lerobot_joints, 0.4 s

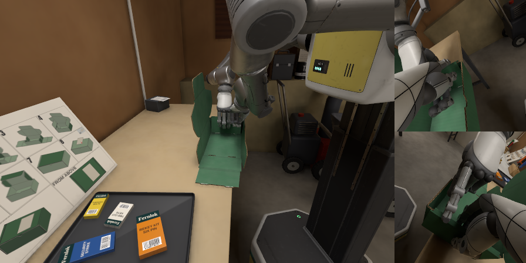R joints 20 83 -48 123 -95 41 148, 370 -276 899, -3 -9 -100, 37 92 -10, 19, tips 16 36 133, 25 71 135, 7 72 134, -12 69 130. L joints 94 18 -118 120 20 -24 71, 347 -161 910, 0 1 -100, 10 100 1, 0, tips 30 -104 101, 29 -159 100, 6 -37 82, -10 -34 77. Torso joints 787. Camera 636 527 1263, -14 -89 -43, -98 17 -4
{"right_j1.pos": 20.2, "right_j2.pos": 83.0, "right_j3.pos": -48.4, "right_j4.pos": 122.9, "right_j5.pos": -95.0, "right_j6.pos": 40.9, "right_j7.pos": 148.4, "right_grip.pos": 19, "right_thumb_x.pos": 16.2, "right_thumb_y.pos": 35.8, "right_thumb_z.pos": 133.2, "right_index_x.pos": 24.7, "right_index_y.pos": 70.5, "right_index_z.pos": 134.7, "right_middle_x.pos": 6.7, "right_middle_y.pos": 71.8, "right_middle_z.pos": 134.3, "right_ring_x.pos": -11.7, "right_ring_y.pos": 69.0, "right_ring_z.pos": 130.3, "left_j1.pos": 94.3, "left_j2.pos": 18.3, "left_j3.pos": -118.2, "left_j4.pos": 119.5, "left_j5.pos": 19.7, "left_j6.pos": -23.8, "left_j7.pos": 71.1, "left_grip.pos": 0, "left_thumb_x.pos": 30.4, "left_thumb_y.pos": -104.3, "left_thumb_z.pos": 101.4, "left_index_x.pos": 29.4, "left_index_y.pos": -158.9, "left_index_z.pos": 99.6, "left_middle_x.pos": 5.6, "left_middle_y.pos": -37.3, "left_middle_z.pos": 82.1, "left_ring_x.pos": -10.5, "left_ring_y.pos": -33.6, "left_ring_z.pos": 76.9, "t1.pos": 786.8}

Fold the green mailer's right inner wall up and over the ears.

{"right_j1.pos": 20.4, "right_j2.pos": 82.4, "right_j3.pos": -48.8, "right_j4.pos": 122.4, "right_j5.pos": -95.7, "right_j6.pos": 41.5, "right_j7.pos": 148.7, "right_grip.pos": 4, "right_thumb_x.pos": 19.2, "right_thumb_y.pos": 71.8, "right_thumb_z.pos": 116.1, "right_index_x.pos": 23.0, "right_index_y.pos": 53.7, "right_index_z.pos": 128.6, "right_middle_x.pos": 6.5, "right_middle_y.pos": 64.0, "right_middle_z.pos": 132.2, "right_ring_x.pos": -11.6, "right_ring_y.pos": 65.3, "right_ring_z.pos": 129.3, "left_j1.pos": 94.5, "left_j2.pos": 17.7, "left_j3.pos": -118.7, "left_j4.pos": 119.1, "left_j5.pos": 20.3, "left_j6.pos": -23.9, "left_j7.pos": 71.0, "left_grip.pos": 0, "left_thumb_x.pos": 30.1, "left_thumb_y.pos": -103.4, "left_thumb_z.pos": 102.2, "left_index_x.pos": 29.2, "left_index_y.pos": -154.5, "left_index_z.pos": 104.5, "left_middle_x.pos": 5.6, "left_middle_y.pos": -37.3, "left_middle_z.pos": 82.1, "left_ring_x.pos": -10.0, "left_ring_y.pos": -34.0, "left_ring_z.pos": 77.3, "t1.pos": 786.1}
